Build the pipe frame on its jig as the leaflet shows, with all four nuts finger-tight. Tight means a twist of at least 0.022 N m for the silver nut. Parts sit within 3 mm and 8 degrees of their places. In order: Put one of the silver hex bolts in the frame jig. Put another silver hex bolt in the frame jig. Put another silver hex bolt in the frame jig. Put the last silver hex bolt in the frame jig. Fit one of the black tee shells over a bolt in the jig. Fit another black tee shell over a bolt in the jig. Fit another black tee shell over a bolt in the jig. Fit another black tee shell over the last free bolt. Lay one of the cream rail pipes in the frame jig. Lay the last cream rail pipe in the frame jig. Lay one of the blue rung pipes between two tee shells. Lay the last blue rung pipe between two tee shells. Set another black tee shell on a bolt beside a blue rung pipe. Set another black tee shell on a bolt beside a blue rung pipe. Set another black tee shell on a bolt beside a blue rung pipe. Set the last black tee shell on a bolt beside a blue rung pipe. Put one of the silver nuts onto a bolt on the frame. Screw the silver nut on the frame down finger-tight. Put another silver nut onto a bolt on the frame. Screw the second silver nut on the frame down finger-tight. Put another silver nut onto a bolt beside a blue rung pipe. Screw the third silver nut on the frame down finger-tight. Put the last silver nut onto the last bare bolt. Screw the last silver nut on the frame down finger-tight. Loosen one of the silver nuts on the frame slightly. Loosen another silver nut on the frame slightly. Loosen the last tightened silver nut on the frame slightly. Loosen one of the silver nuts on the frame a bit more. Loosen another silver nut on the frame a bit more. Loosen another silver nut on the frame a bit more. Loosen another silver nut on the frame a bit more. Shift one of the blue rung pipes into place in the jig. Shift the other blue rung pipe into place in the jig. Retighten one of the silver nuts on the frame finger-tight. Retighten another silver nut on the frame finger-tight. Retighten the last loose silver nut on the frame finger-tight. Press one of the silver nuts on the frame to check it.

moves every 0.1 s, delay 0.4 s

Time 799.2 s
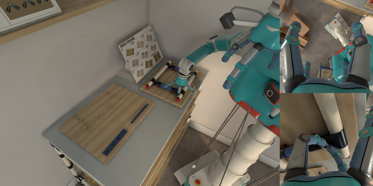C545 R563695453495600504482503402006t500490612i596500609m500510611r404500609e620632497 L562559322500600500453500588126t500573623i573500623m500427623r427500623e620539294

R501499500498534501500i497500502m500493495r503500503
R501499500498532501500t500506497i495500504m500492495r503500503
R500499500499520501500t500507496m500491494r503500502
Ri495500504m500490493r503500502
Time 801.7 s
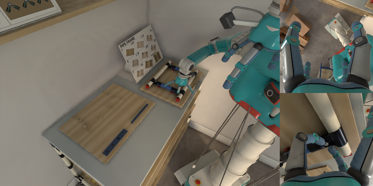C545 R562694453494600504481503402015t500486611i596500609m500514612r404500609e620632497 L562559322500600500453500588126t500573623i573500623m500427623r427500623e620539294

R500499500t500505500m500494499
R500500500
R500500500500501500500t500505500m500495500
R500499500500502500500t500505500m500495500
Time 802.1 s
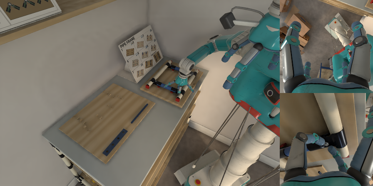C545 R563694453494600504484503401015t500486611i596500608m500514612r404500608e620632497 L562559322500600500453500588126t500573623i573500623m500427623r427500623e620539294

R500499500499502500500t500502499m500497498
R500499500499505500500t500503496i498500502m500494495r501500502
R500500500499517501500i497500502r502500502
R501499500499530501500i497500503r503500503
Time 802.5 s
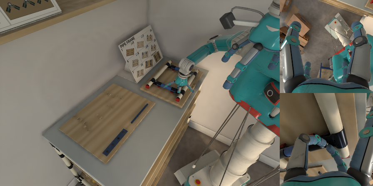C545 R562695453494600504483503401005t500491612i597500608m500509612r404500608e620632497 L562559322500600500453500588126t500573623i573500623m500427623r427500623e620539294

R501499500498535501500t500505497i497500502m500493495r505500504
R500499501498532501500t500505496i495500504m500492494r505500504e512522485
R500499501499519501500
R501499500500507501500t500507496i495500504m500490493r505500503
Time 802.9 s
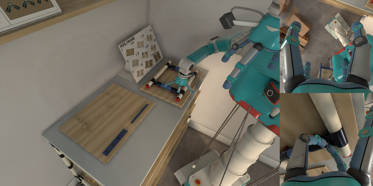C545 R562695453494600504465501406006t500490611i594500610m500509611r405500610e623636495 L562559322500600500453500588126t500573623i573500623m500427623r427500623e620539294

hold
Rt500508494i497500502m500488491r505500503
Rt500506495i499500501m500491493r502500502
R500498500t500502499i501500499m500496498r499500500
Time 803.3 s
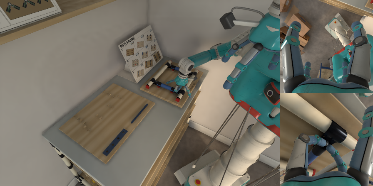C545 R562695453494600504433499426006t500490611i590500614m500510611r410500614e626642491 L562559322500600500453500588126t500573623i573500623m500427623r427500623e620539294

Rt500499500m500501500r498500499
R500497500t500497500i501500499m500502500
Rt500496500i504500497m500504500r499500499
Rt500496500i504500497m500504500r497500498
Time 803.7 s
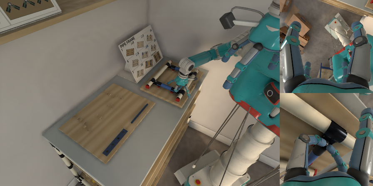C545 R563695453494600504433499426006t500490611i588500615m500510612r414500616e626642491 L562559322500600500453500588126t500573623i573500623m500427623r427500623e620539294

Ri508500494r494500496
Ri506500495r493500495
Ri505500496r495500496
R501496500i504500496r497500497
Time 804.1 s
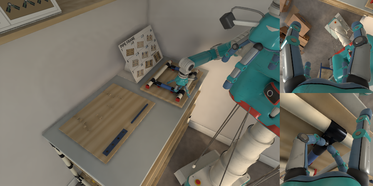C545 R562694453494600504433499426013t500486611i587500616m500513612r412500615e626642491 L562559322500600500453500588126t500573623i573500623m500427623r427500623e620539294

R500485501498500497500i504500496r498500498
R495474504497497495500r498500498
R479473514497484495500i503500498
R462479526497471495500
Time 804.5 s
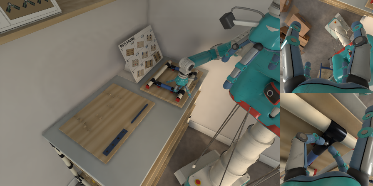C545 R563694453494600504433499426015t500485611i593500612m500514612r405500610e626642491 L562559322500600500453500588126t500573623i573500623m500427623r427500623e620539294

R451487533497463497500r497500497
R446494536497460498500r497500497e459478507
R446502536497460499500e457484500
R451509533497463499500r498500498e460490495
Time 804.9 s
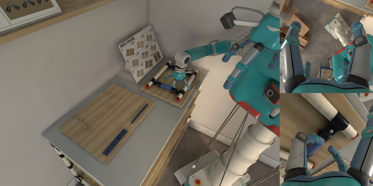C545 R554684459501600499452500412015t500485611i597500608m500514612r406500611e615634496 L562559322500600500453500588126t500573623i573500623m500427623r427500623e620539294

R468517522498475500500
R486521510500488500500
R497514503
R500504500500499501500r498500498
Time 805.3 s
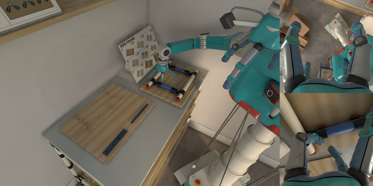C545 R530685473506600496508496400015t500485611i596500608m500514612r406500611e596627496 L562559322500600500453500588126t500573623i573500623m500427623r427500623e620539294

hold
hold
R502504500500499500500r498500498
R502509500500498500500
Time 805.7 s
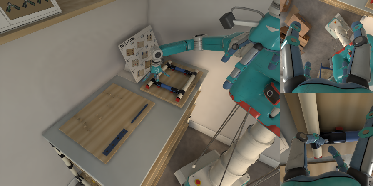C545 R526691476506600496519495402015t500485611i596500608m500514612r407500611e593629494 L562559322500600500453500588126t500573623i573500623m500427623r427500623e620539295

R501506500r498500498
Rr496500496
hold
hold
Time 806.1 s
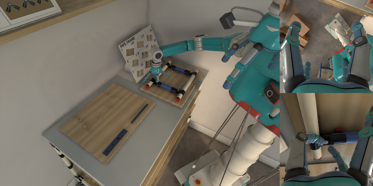C545 R527694476506600496521495402015t500485611i596500608m500514612r408500612e593630494 L562559322500600500453500588126t500573623i573500623m500427623r427500623e620539295

hold
R501500500t500504500m500496500
R501501500t500505500m500495500
Rt500505500
R501500501500502500500t500505500m500496501
Rm500496501
R501500501501505500500t500500499m500496501
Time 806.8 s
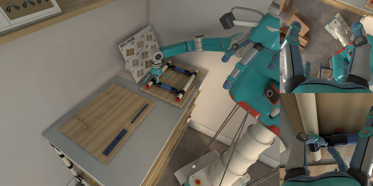C545 R526695475506600496521495402009t500488611i596500608m500511610r408500612e593630493 L562559322500600500453500588126t500573623i573500623m500427623r427500623e620539295

R501500500501517499500t500503498m500497498
R501501500502529499500t500505496i498500501m500495496r497500498
R500501501502535499500t500507496i497500502m500495496r498500499
R501500500502533498500i497500503m500493496r500500499
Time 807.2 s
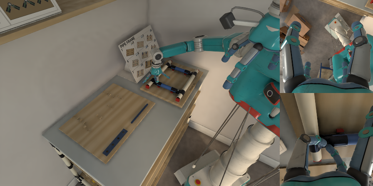C545 R526694476506600496517495402003t500491612i596500608m500507611r408500612e593630493 L562559322500600500453500588126t500573623i573500623m500427623r427500623e620539294

R501500500501520499500t500507495i496500503m500492495r501500501
R500500500500507500500t500508495i496500503m500491494r501500501
Rt500508494i495500503m500490493
Rt500509494i496500503m500489493
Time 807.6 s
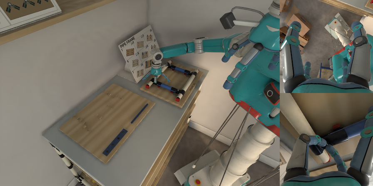C545 R526695476506600497471498404003t500491612i594500610m500508610r407500612e594633492 L562559322500600500453500588126t500573623i573500623m500427623r427500623e620539294

Rt500507495i498500502m500491494r501500500
Rt500502498i501500500m500497498r501500500
R500499500t500499500i502500498m500501500r499500500
Rt500498500m500502500
Rt500496500i501500499m500504500
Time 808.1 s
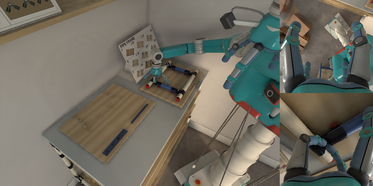C545 R526695476506600496465498406003t500491612i588500614m500508611r408500613e594634492 L562559322500600500453500588126t500573623i573500623m500427623r427500623e620539294

Rt500495500m500506501
Ri503500498m500506501r498500499
Ri504500497m500506502r497500497
Ri505500496m500502501r497500497
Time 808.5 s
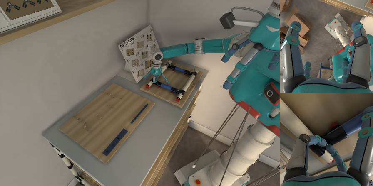C545 R526695476506600496465498406005t500490612i589500614m500508610r408500612e594634492 L562559322500600500453500588126t500573623i573500623m500427623r427500623e620539295

R501495500t500496499m500504500r497500498
R501483500501500501500t500494500m500505500
R503468501502500502500t500495500
R512455502502500503500i501500499
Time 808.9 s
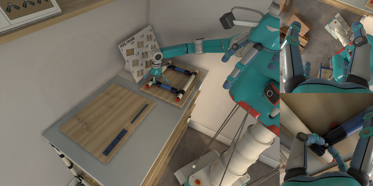C545 R526695476506600496465498406016t500486612i593500611m500515611r407500611e594634492 L562559322500600500453500588126t500573623i573500623m500427623r427500623e620539295

R523447504502500504500e525481516
R536451506502500503500
R545460508e541480515
R539471507e535478512
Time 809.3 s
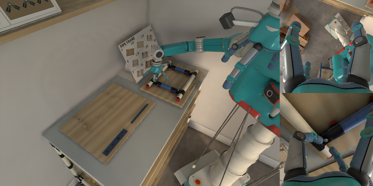C545 R527685476504600498465499406025t500480611i595500609m500519611r404500609e597628496 L562559322500600500453500588126t500573623i573500623m500427623r427500623e620539295

R526481505e524484507
R513490503e512492503
hold
hold
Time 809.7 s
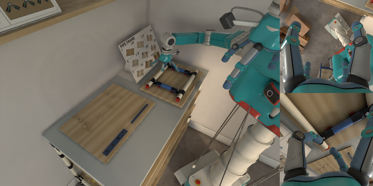C545 R543666479499600501465500406027t500480611i596500608m500520611r404500609e613619502 L562559322500600500453500588126t500573623i573500623m500427623r427500623e620539295

hold
hold
hold
hold
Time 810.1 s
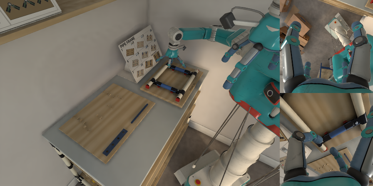C545 R548663480500600500465500406027t500480611i596500608m500520611r404500609e616617503 L562559322500600500453500588126t500573623i573500623m500427623r427500623e620539294

hold
hold
hold
hold
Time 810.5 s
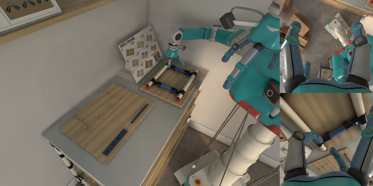C545 R548663480500600500465500406027t500480611i596500608m500520611r404500609e616617503 L562559322500600500453500588126t500573623i573500623m500427623r427500623e620539294

hold
hold
hold
hold
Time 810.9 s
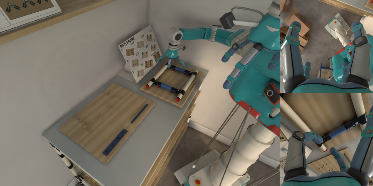C545 R548663480500600500465500406027t500480611i596500608m500520611r404500609e616617503 L562559322500600500453500588126t500573623i573500623m500427623r427500623e620539294

done
